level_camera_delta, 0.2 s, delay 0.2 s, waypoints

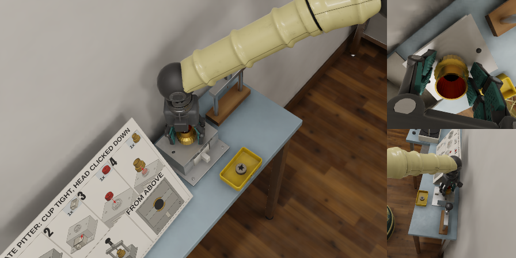R -107 1024 584, 0 100 0, 100 0 -4, 62. Camera 1118, -7 86 50, 100 9 0

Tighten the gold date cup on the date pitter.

R500499499500443499500
